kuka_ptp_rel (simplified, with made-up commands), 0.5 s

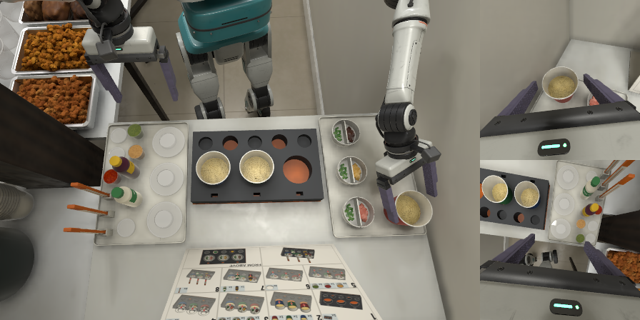R joints 139 67 -110 127 108 -96 73, 364 -291 238, 20 -5 -98, -27 -96 0, 128. L joints 96 22 -120 53 -117 40 -111, 801 283 97, 74 19 -64, 24 -97 0, 120. Torso joints 358. Camera 762 -165 807, -29 7 -96, 30 95 -2

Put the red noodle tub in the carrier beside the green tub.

L: PTP_REL {A1 -3.22, A2 -3.02, A3 1.14, A4 -8.17, A5 3.48, A6 -2.41, A7 -5.44}
L: GRIP(93.0)
